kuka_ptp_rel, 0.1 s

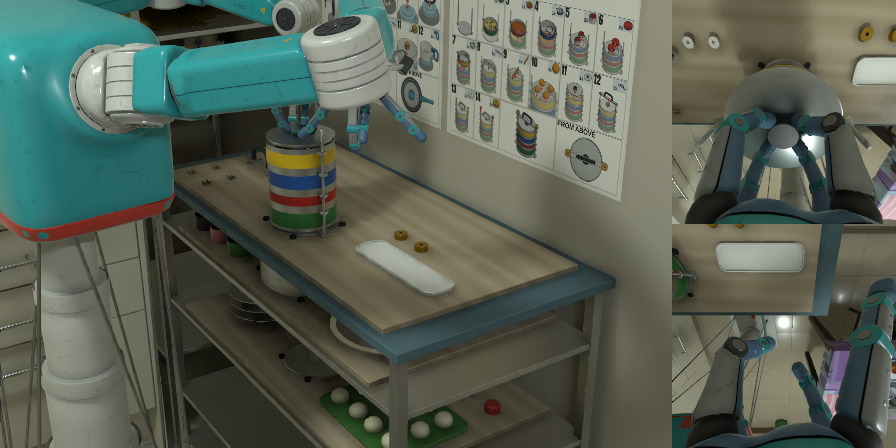R joints 75 86 -59 123 -76 93 15, 366 -334 290, 0 0 -100, -77 -64 0, 31, tips 0 -22 123, 96 0 109, 0 22 123, -90 0 114. L joints 99 21 -89 72 -77 79 19, 483 0 207, 1 1 -100, 64 -77 0, 28, tips 0 20 122, 21 0 122, 0 -22 122, -21 0 121. Torso joints 510. Base. Camera -492 -1446 750, 54 74 -39, 80 -60 -2

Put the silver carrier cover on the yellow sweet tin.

R: GRIP(30.9)
L: PTP_REL {A1 -0.36, A2 -0.32, A3 -0.24, A4 -0.17, A5 -0.28, A6 -0.37, A7 0.06}
L: GRIP(13.3)
